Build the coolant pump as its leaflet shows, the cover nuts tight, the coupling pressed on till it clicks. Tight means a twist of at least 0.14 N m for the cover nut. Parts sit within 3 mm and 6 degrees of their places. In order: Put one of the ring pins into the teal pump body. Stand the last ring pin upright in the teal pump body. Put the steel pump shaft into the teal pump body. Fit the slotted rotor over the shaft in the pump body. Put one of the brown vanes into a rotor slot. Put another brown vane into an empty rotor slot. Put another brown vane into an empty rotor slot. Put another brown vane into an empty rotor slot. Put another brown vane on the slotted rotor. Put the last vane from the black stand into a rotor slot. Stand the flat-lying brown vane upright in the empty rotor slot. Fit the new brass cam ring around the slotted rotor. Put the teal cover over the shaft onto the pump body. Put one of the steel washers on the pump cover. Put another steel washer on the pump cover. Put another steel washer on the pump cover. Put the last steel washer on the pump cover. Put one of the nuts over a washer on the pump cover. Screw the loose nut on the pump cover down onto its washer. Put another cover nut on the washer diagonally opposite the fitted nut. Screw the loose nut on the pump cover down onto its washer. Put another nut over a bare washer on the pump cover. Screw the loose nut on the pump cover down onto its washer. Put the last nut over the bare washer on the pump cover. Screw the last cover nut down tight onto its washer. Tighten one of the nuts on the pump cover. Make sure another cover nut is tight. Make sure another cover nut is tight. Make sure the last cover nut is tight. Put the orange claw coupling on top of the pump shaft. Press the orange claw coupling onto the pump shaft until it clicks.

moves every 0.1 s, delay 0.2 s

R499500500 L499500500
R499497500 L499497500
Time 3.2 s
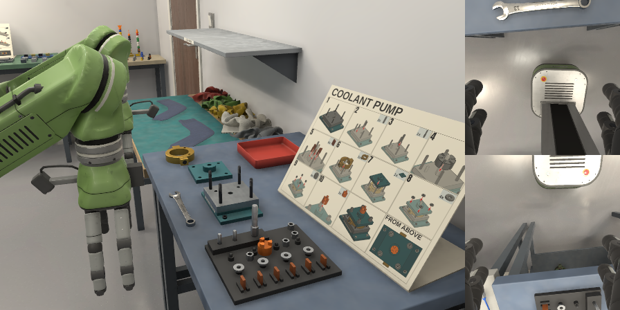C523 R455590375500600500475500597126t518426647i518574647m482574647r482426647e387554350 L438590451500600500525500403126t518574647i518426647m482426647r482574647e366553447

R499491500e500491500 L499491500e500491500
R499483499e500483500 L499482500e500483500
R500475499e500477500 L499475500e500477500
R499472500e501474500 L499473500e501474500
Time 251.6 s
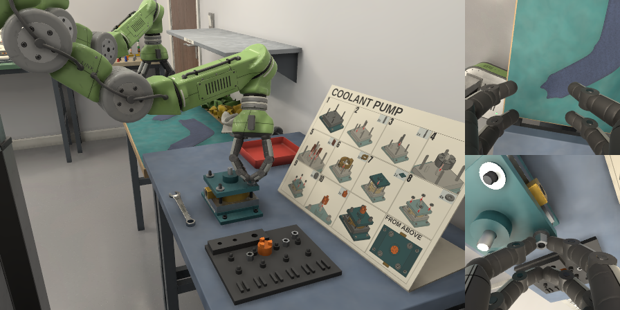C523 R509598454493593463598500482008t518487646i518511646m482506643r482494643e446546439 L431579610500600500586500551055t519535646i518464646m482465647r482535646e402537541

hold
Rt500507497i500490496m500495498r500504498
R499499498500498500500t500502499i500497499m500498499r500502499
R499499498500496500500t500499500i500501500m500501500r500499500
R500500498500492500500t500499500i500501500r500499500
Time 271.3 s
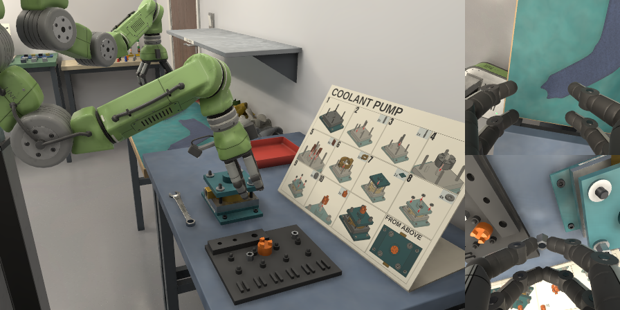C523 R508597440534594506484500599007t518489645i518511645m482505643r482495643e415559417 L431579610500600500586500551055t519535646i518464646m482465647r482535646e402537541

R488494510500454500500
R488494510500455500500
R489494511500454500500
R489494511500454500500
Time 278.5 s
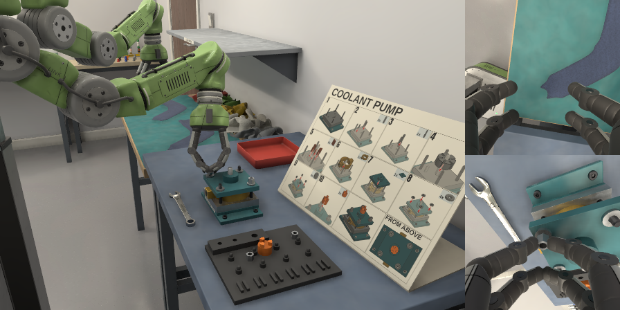C523 R485597466498593462600503503007t519489645i518512645m482505643r482495643e429548438 L431579610500600500586500551055t519535646i518464646m482465647r482535646e402537541

R500500498500486500500i500501500m500501500r500499500
R501500498500476500500t500499500i500502500m500502500r500499500
R502500499500465499500t500498500i500502500m500502500r500498500
R502499501501454499500
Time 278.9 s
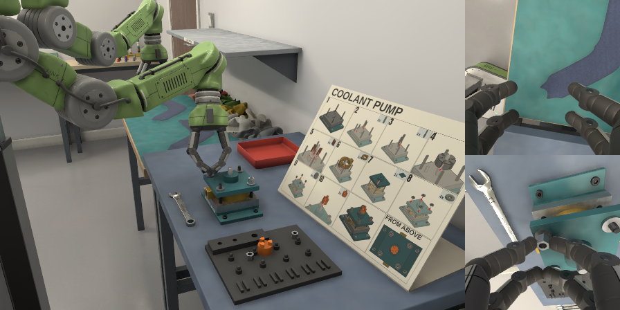C523 R486597466506593463597503523012t519487646i518515646m482507644r482493644e427550437 L431579610500600500586500551055t519535646i518464646m482465647r482535646e402537541

R502499501501447499500t500498499
R502500502501445499500
R502500503501444499500t500499500m500503501r500497501
R502499503501443500500m500504501r500495501
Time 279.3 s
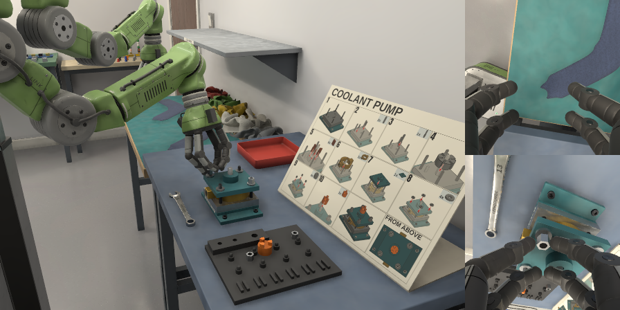C523 R488597467529593477558502582015t519485645i518516646m482509644r482491644e417556428 L431579610500600500586500551055t519535646i518464646m482465647r482535646e402537541

R501499503501443500500t500499501i500501500m500506502r500494502
R499499504502444499500t500499501m500505502r500495502
R498500504502444500500
R497500503501443500500t500499501m500503501r500497501
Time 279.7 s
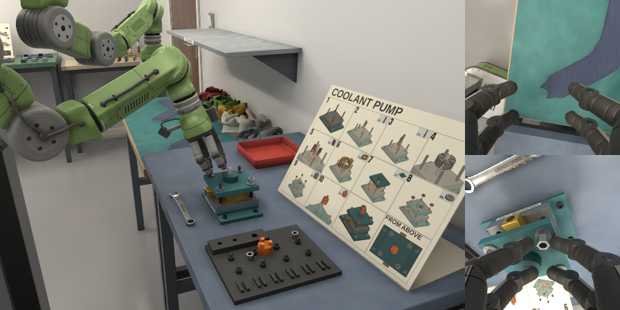C523 R489597470536593507480501598017t519484646i518517646m482514645r482486646e408558418 L431579610500600500586500551055t519535646i518464646m482465647r482535646e402537541

R497499503501443500500
R496499502501443500500
R495499501500443499500i500501501m500501500
R494500500500443499500m500501500r500499500
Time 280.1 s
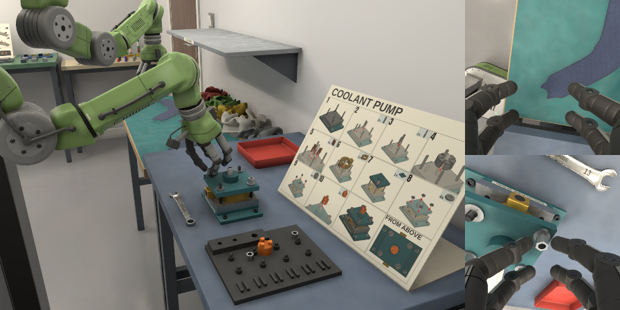C523 R487597472519593532415500553018t519483647i518517646m482517646r482483647e409557418 L431579610500600500586500551055t519535646i518464646m482465647r482535646e402537541

R495499500500443500500
R495499498500443500500
R495499497500443500500
R495499497500443500500
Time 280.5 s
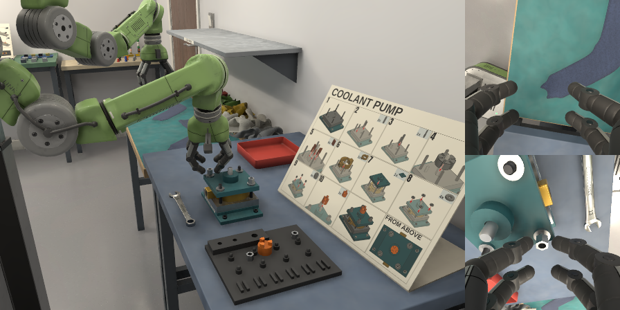C523 R485597473490593536403500474019t519483647i518518647m482517646r482482647e420553421 L431579610500600500586500551055t519535646i518464646m482465647r482535646e402537541

R495498496500442500500
R496499495500443500500
R497499495500443500500
R497499495500443500500
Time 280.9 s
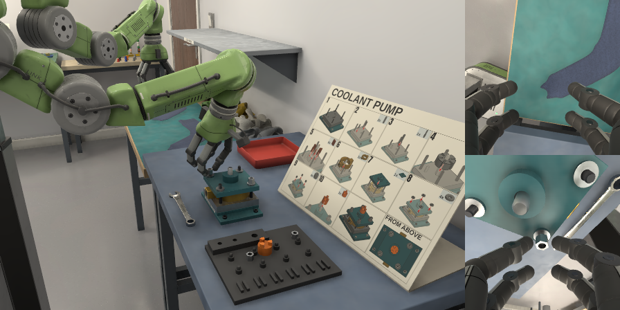C523 R482597471467593518453500412019t519483647i518518647m482518646r482482647e433544428 L431579610500600500586500551055t519535646i518464646m482465647r482535646e402537541

R498499494500443500500
R500499493500442500500
R500499494500446500500
R500499496500465500500
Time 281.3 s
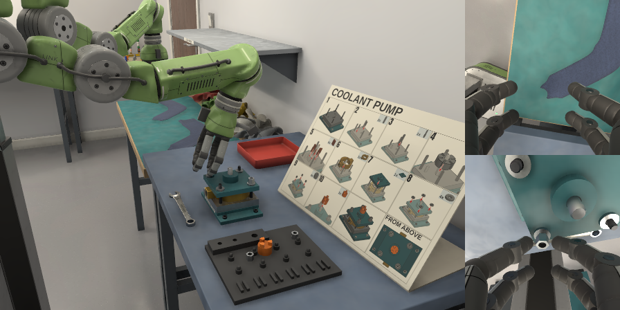C523 R482597468464593488532500405019t519483647i518518647m482518646r482482647e438532436 L431579610500600500586500551055t519535646i518464646m482465647r482535646e402537541

hold
hold
Re501488500
Re501488500
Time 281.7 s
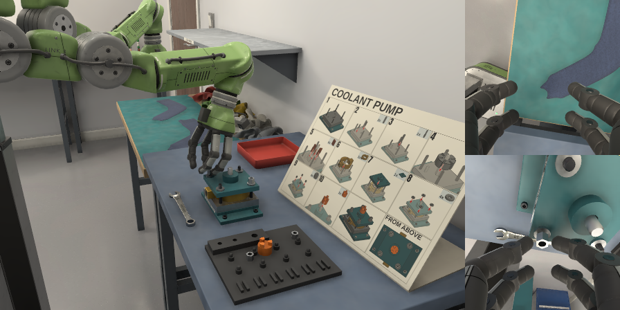C523 R482597467470592477560500420019t519483647i518518647m482518646r482482647e438530438 L431579610500600500586500551055t519535646i518464646m482465647r482535646e402537541

hold
hold
Rt500503500i500496500m500498500r500503500
R499500499501503500500t500506500i500494500m500496500r500505500
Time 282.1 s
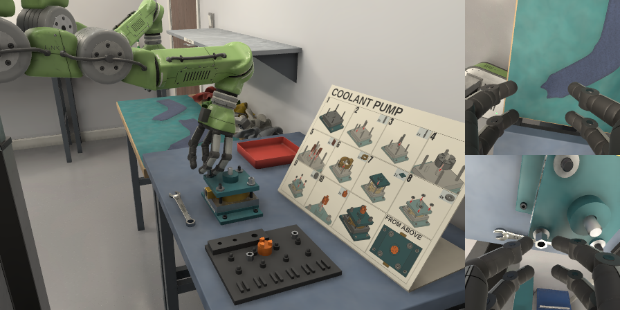C523 R482597467470593477559500419019t519483647i518518647m482518646r482482647e438527438 L431579610500600500586500551055t519535646i518464646m482465647r482535646e402537541

R499500499501508500500m500496500
R499499500500515500500i500496500m500496500r500504500
R498499501500525499500t499504498i500495498m500496499r500504498
R498500502500535499500t500508496i500489495m500491496r500510496
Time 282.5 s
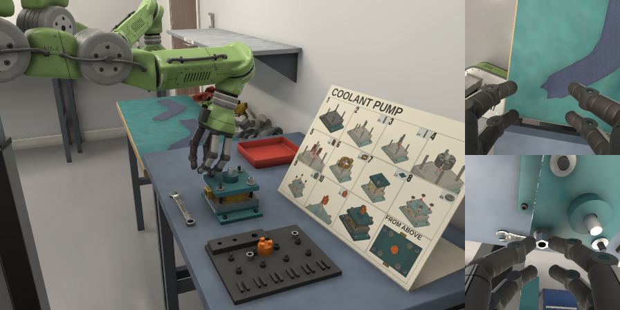C523 R482597467467593481550500413011t519487647i518514647m482514646r482487647e438528437 L431579610500600500586500551055t519535646i518464646m482465647r482535646e402537541

R499500502500547500500t500510495i500486493m500489495r500512495
R499499503500556500500t500508496i500488494m500492496r500508496
R500499504500560500500t500510496i500487495m500494498r500506498
R501499504501561500500i500487495e477528479
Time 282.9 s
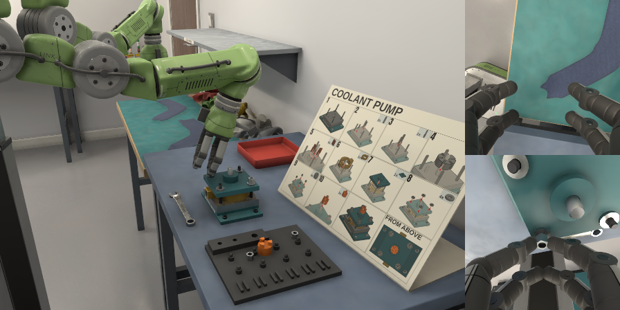C523 R482597470463593504489500401008t518488646i518512646m482507643r482494643e436536432 L431579610500600500586500551055t519535646i518464646m482465647r482535646e402537541

R503499503501561500500t500511496i500485494m500493497r500507497
R503499502500562500500
R504499501500562500500t500509496i500486494m500495497r500505497
R504500500500561500500t500508496i500488495m500496498r500504498
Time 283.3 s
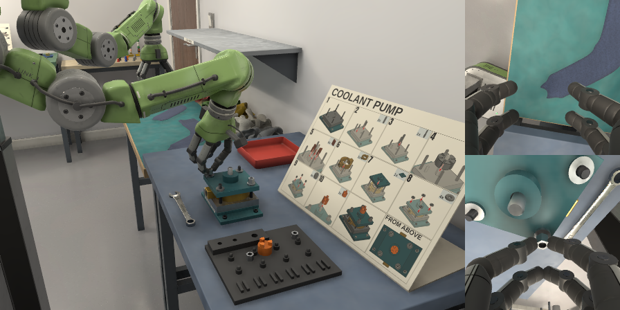C523 R483597472480593531416500445008t518488647i518512646m482507644r482495644e425547424 L431579610500600500586500551055t519535646i518464646m482465647r482535646e402537541

R504500499500561500500t500508497i499490496m500498499r500502499
R504500498500562500500t500507497i499490496
R504500497501562500500t500508497i499489496m500497499r500503499
R504500496501562500500i499489496
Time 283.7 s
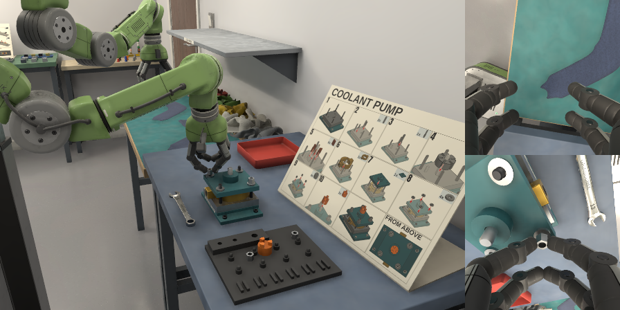C523 R486597473511593535404500530009t518488647i518512646m482507644r482494644e411554418 L431579610500600500586500551055t519535646i518464646m482465647r482535646e402537541

R503500495500562500500
R502500495500562500500
R501500494500561500500
R500500494500561500500t501507497i499490496m500498499r500502499
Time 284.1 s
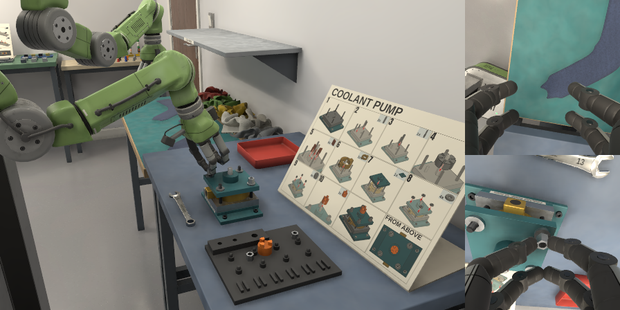C523 R489597471534593514462500593009t518488647i518513647m482507644r482494644e407556417 L431579610500600500586500551055t519535646i518464646m482465647r482535646e402538541

R499500494500562500500i499490496
R498500494500562500500t501506498i499491497m500499500r500501500
R497500494500562500500i499491497
R496499495500562500500i499490496r500502499
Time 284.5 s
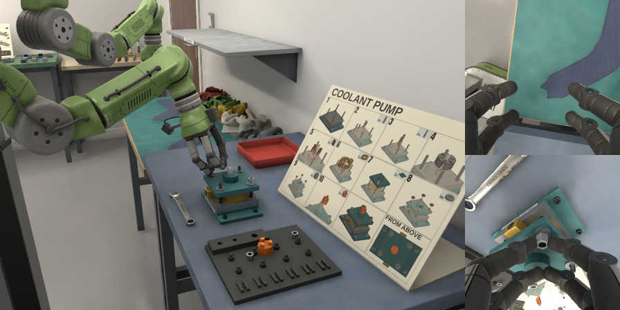C523 R489597468533593482547500588009t519488647i518513647m482507644r482494644e414555425 L431579610500600500586500551055t519535646i518464646m482465647r482535646e402538541

R495500496500562500500i499491496r500502499
R495500497500558500500i499492497r500501500
R497499498501537501500t500506498i499493497m500499500r500499500
R498499499501514501500t500505498i499493498m500501500
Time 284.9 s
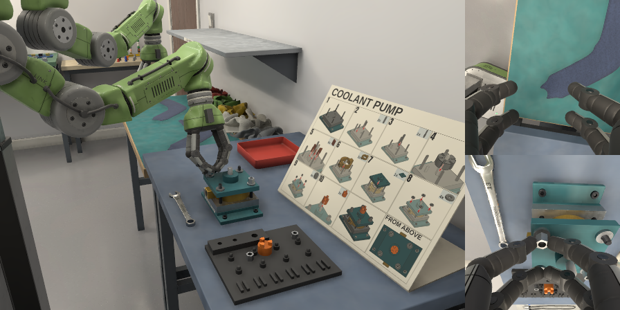C523 R486597466509592463598499521009t519488647i518512646m482508644r482494644e425550436 L431579610500600500586500551055t519535646i518464646m482465647r482535646e402538541

Ri499494498
R499500499500500500500i499495498
Ri499494498
Rt500506498i499493497m500499500r500501500
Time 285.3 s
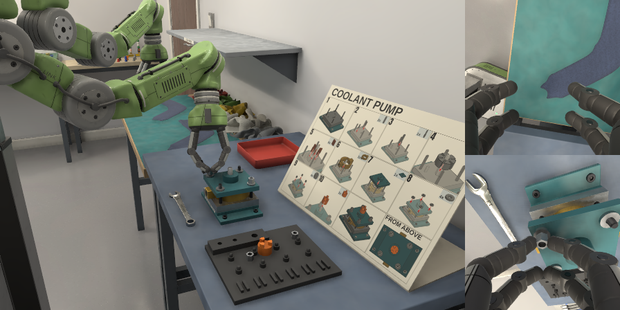C523 R486597466503593463600500509009t519487647i518513647m482509644r482493644e427549437 L431579610500600500586500551055t519535646i518464646m482465647r482535646e402538541

Rt500505498i499494498
R500499499500499500500t500502499i500498499
R500499498500497500500t500499500i500501500m500501500r500499500
R500500499500493500500t500499500i500502500m500502500r500498500
R500500499500487500500t500498500i500502500m500503500r500497500
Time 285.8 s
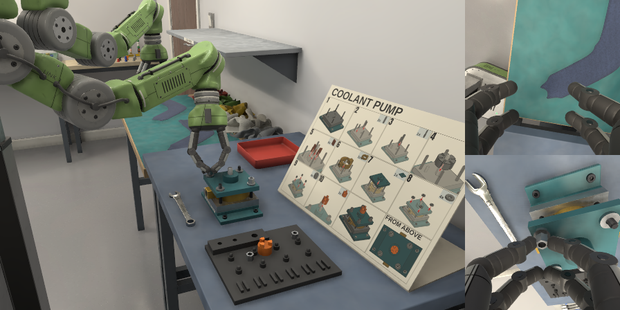C523 R486597466504593462600500510010t519487647i518513647m482508644r482493644e427549437 L431579610500600500586500551055t519535646i518464646m482465647r482535646e402538541

R501500499500476500500t500498500i500503500m500504500r500496500
R502499500501466500500t500496500i500504500m500504500r500496500e483507488
R502500501501455500500i500503500r500496501
R502499501500447500500m500503501r500495501
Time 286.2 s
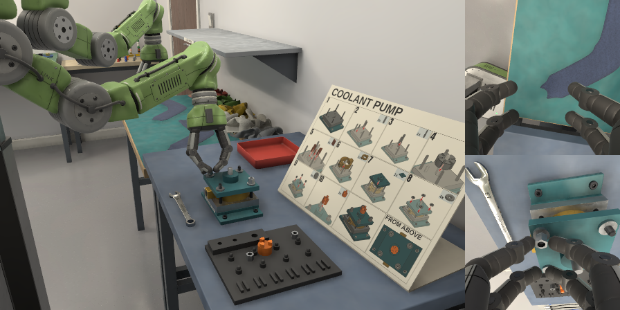C523 R487597466513593465594500535015t519484647i518515647m482511644r482490644e423551434 L431579610500600500586500551055t519535646i518464646m482465647r482535646e402537541

R502500502500443499500m500504502r500495502
R502500503500442499500
R501500504500442500500t500501499r500497501
R500499504500442500500
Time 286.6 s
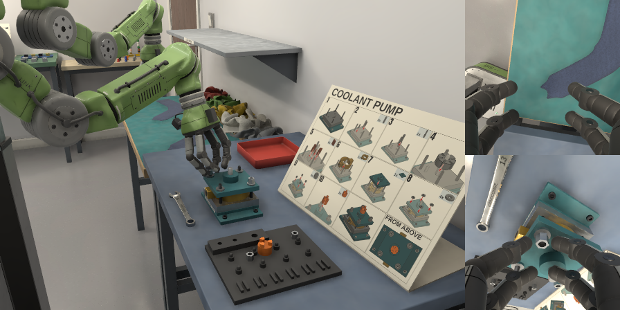C523 R489597468534593484544500590020t519482647i518518647m482515646r482485646e413555424 L431579610500600500586500551055t519535646i518464646m482465647r482535646e402537541

R499499504501442500500
R498500503501442500500m500501500
R497500503501442500500
R495500502500442499500
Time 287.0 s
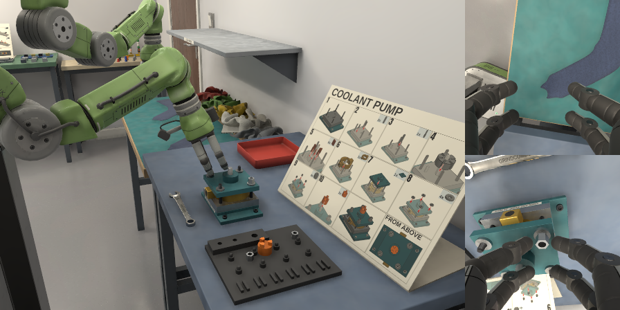C523 R489597471534593514462500593019t519483646i518518647m482517646r482483646e407556417 L431579610500600500586500551055t519535646i518464646m482465647r482535646e402537541

R495499502500442499500
R495499501500442500500
R495499500500442500500
R494499499500442500500
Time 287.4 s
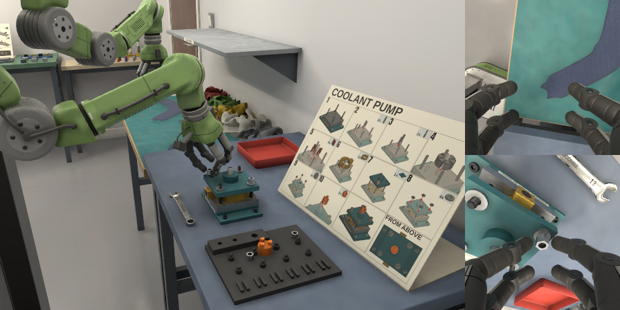C523 R487597473513593535406500535019t519483646i518518647m482518646r482483646e412554419 L431579610500600500586500551055t519535646i518464646m482465647r482535646e402537541

R494499498500441500500
R495499497500441500500
R496499496500441500500
R496499495500441500500
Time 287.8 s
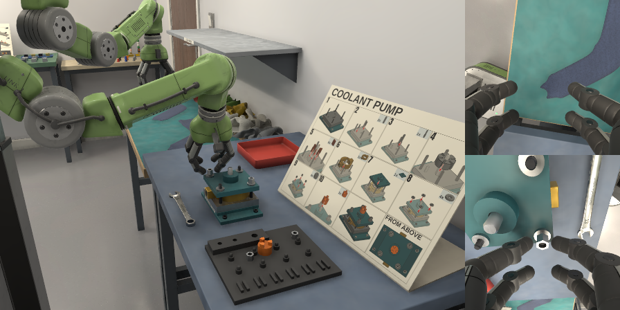C523 R484598473483593533411500454019t519483646i518518647m482518646r482483646e425549424 L431579610500600500586500551055t519535646i518464646m482465647r482535646e402537541

R496499495500441500500
R497499495500442500500
R498499494500442500500
R499499493500441500500
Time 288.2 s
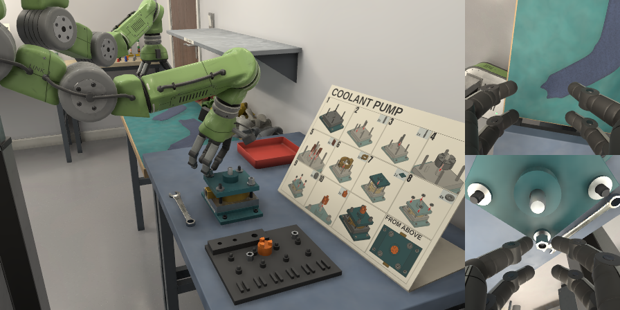C523 R482597470464593509475500403019t519483646i518518647m482518646r482483646e436537431 L431579610500600500586500551055t519535646i518464646m482465647r482535646e402537541

R501499493500441500500
R501499494500446500500
R501499497500466500500e497487508 Le500501501
R499500498500486500500
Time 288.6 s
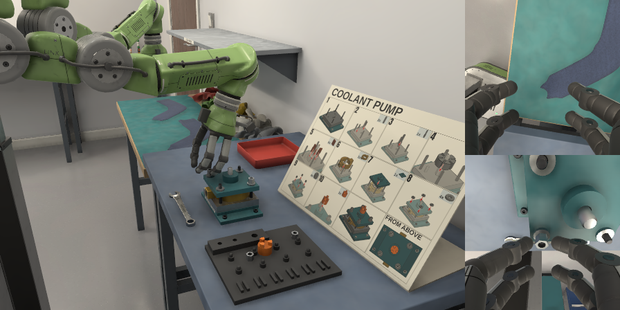C523 R483597467469593479555500416019t519483646i518518647m482518646r482483646e438528438 L431579610500600500586500551055t519535646i518464646m482465647r482535646e402537541

hold
hold
R500500499500502500500t500502500i500497500m500498500r500502500
R499499499500503500500t500504500i500495500m500496500r500504500
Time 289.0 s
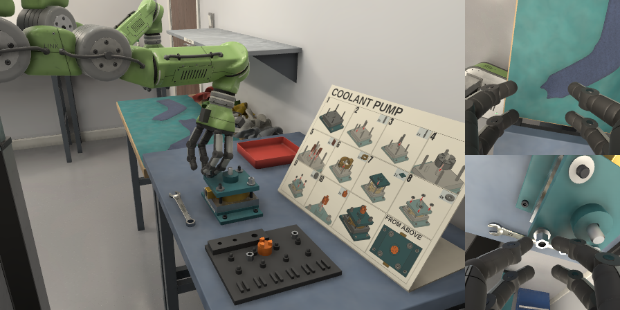C523 R483597467474593473572500430019t519483646i518518647m482518646r482483646e437526439 L431579610500600500586500551055t519535646i518464646m482465647r482535646e402538541

R498499500500508500500i500495500
R498499500500515499500t500504500i500496500m500496500r500504500
R498500501500525499500t500502499i500496498m500497499r500503499
R498500501501535500500t500509496i500486494m500487495r500513495
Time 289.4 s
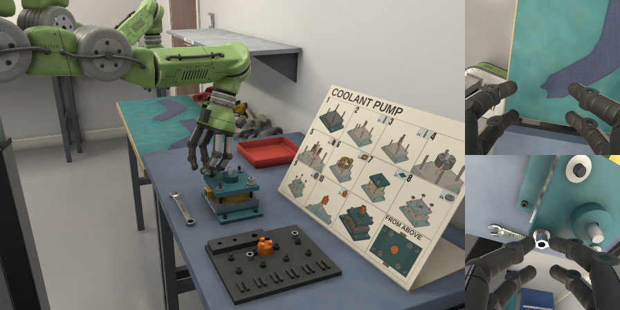C523 R483597467471593475565500424012t519486646i518514647m482514646r482486646e438527438 L431579610500600500586500551055t519535646i518464646m482465647r482535646e402538541

R498500502501546500500t500516492i500476488m500478489r500522489
R498500503500554500500t500517491i500474486m500478488r500522488
R499499504500557500500t500517492i500475487m500483491r500517491
R500499503500558500500i500476488m500484492r500516492
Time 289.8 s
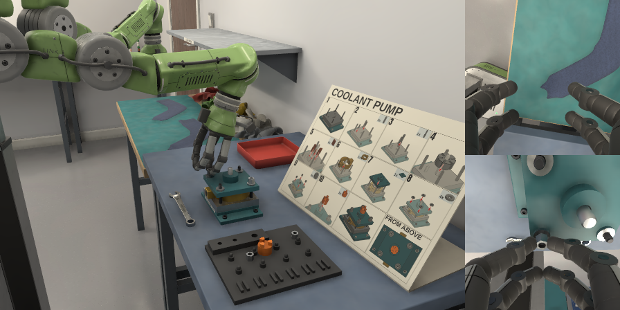C523 R482598469463593494516500401008t519488645i518512646m482506643r482495643e437533433 L431579610500600500586500551055t519535646i518464646m482465647r482535646e402538541

R501499503501558500500t500516493
R502499503500559500500r500515492
R503499502500559500500t500515493i500477489m500485492
R504499501500559500500i500478489m500486493r500514493
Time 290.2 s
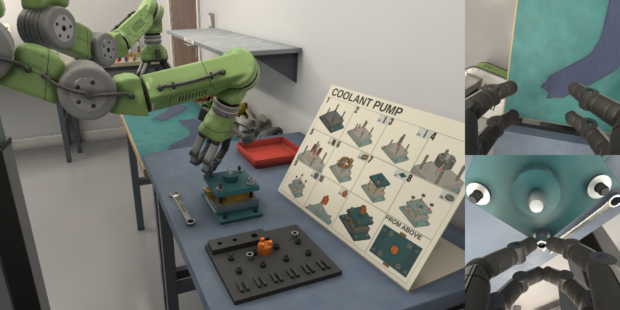C523 R483598472471593523438500422007t519488646i518511646m482505643r482495643e429546425 L431579610500600500586500551055t519535646i518464646m482465647r482535646e402538541

R504499500500558500500t500514494i500479490m500487494r500512494
R504500500500559500500t500513494i500480490m500488494
R504500498500559499500i500481491r500511494
R504499497500559499500t500512495i500482492m500489495r500510495
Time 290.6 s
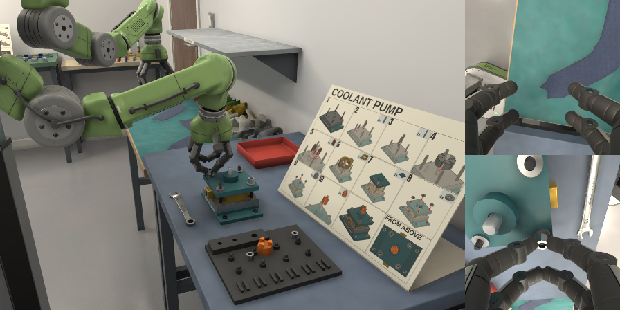C523 R485597473498593537400500494007t519488646i518511646m482506643r482495643e415553420 L431579610500600500586500551055t519535646i518464646m482465647r482535646e402538541

R504499496501559500500m500490495
R504500496501559500500
R503500495500559500500i500482492r500509496
R502500494500559500500t500511495i500483492m500491496
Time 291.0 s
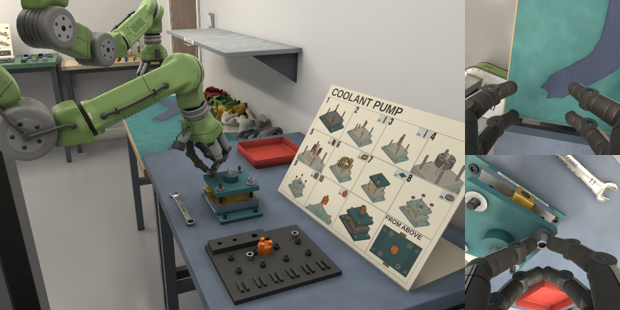C523 R488597472526593526429500571008t519488646i518512646m482506643r482495643e406556416 L431579610500600500586500551055t519535646i518464646m482465647r482535646e402538541

R501500494500559500500r500508496
R500500494500559500500t500510496i500484493m500492496
R499500494500559500500
R498500494500559500500m500492497r500508497
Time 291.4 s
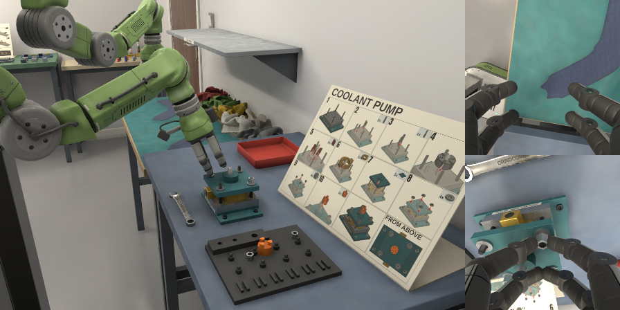C523 R489598469537593497506500600008t519488646i518512646m482506643r482494643e411556421 L431579610500600500586500551055t519535646i518464646m482465647r482535646e402538541

R497500495500559500500
R496500495500559500500t500509496i500485494m500493497r500507497
R495500496500559500500
R495500497500555500500i500486494m500494497r500506497
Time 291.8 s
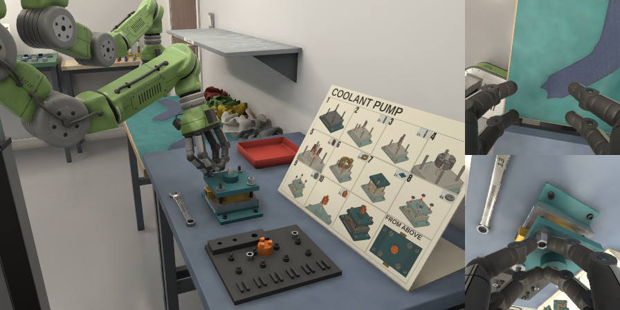C523 R488598467524593470579500562008t519488646i518512646m482506644r482494644e421553432 L431579610500600500586500551055t519535646i518464646m482465647r482535646e402538541

R497499498501535501500t500509496i500487495
R498499498501514501500
hold
Rt500510496
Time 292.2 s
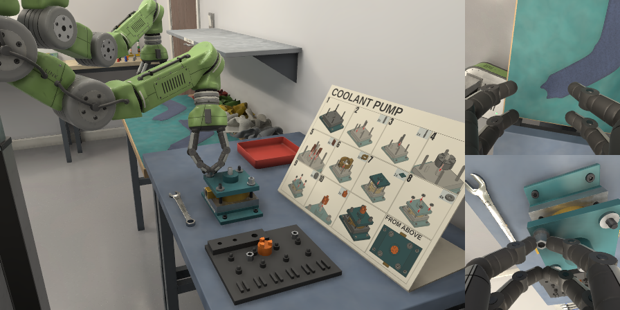C523 R486598466502593462600500504008t519487646i518511646m482506644r482494644e428549437 L431579610500600500586500551055t519535646i518464646m482465647r482535646e402538541

R499500499500499500500t500508497i500490496m500495498r500505498
Rt500502499i500496499m500498499r500502499
R500500499500497500500t500499500i500501500m500501500r500499500
R500500498500493500500t500498500i500501500m500501500r500499500
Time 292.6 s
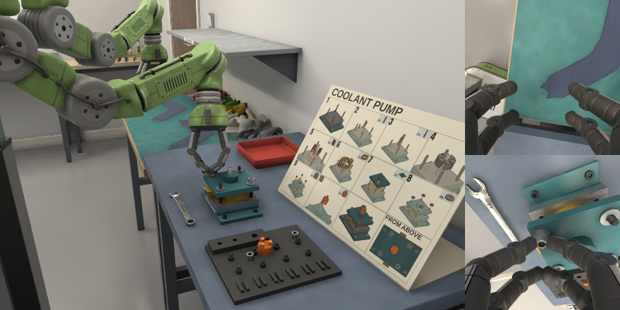C523 R486598466502593462600500504008t519487646i518512646m482506644r482494644e428549437 L431579610500600500586500551055t519535646i518464646m482465647r482535646e402538541

R500500499500487500500t500498500i500502500m500502500r500498500
R501500499500476500500t500498500i500503500m500502500r500498500
R502499500500465500500t500497500i500503500m500503500r500497500
R502499500500454500500t500498500
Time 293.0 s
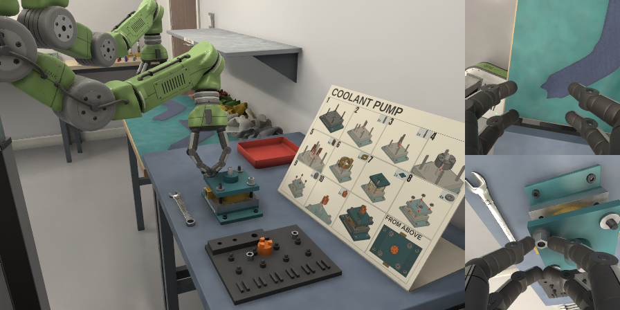C523 R486598466507593463598500518013t519485646i518514647m482508644r482492644e426551436 L431579610500600500586500551055t519535646i518464646m482465647r482535646e402538541

R502499501500447500500t500499500i500502500m500505501r500495501
R502500502500443500500i500502500m500506502r500494502
R502500503501442500500m500506502r500494502
R501500504501442500500
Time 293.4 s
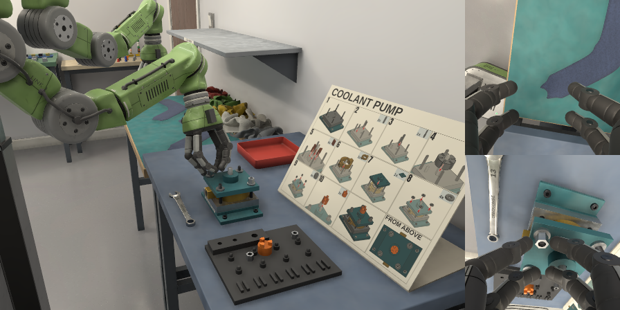C523 R488597467528593475566501576018t519482646i518516647m482512645r482488644e416555427 L431579610500600500586500551055t519535646i518464646m482465647r482535646e402538541

R500499504500443499500m500503501r500497501
R499499504500443499500
R498500503501443500500
R497500503501442500500
